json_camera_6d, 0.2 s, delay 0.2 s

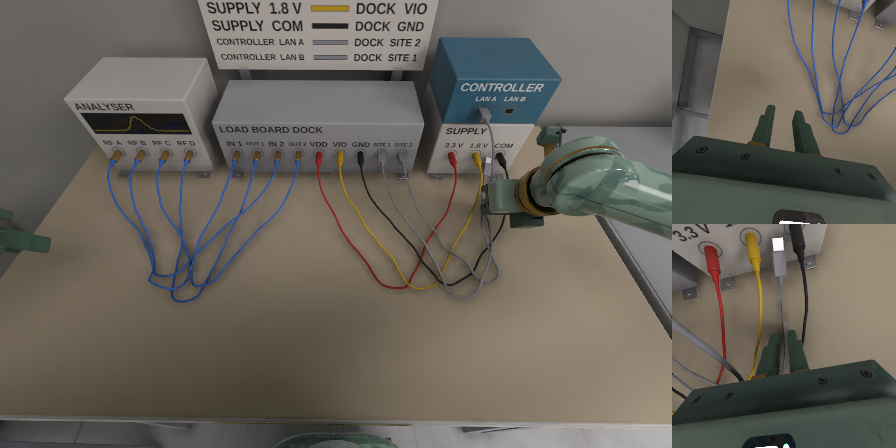R 287 -28 565, -1 12 99, 100 0 1, 13. L -404 26 399, -1 22 97, 100 0 1, 26. Base. Head 0 54. Camera 467, 0 -59 -80
{"right": {"position": [0.287, -0.028, 0.565], "rotation": [0.000, -0.992, 0.124, 1.000, 0.001, 0.010], "gripper": 0.013}, "left": {"position": [-0.404, 0.026, 0.399], "rotation": [-0.004, -0.974, 0.224, 1.000, -0.003, 0.006], "gripper": 0.026}, "base": [0.000, 0.000, 0.000], "head": [0.000, 0.934]}

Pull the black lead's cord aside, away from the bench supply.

{"right": {"position": [0.287, -0.027, 0.570], "rotation": [-0.005, -0.992, 0.124, 1.000, -0.004, 0.003], "gripper": 0.013}, "left": {"position": [-0.403, 0.026, 0.399], "rotation": [-0.004, -0.974, 0.224, 1.000, -0.003, 0.006], "gripper": 0.026}, "base": [0.000, 0.000, 0.000], "head": [0.000, 0.932]}
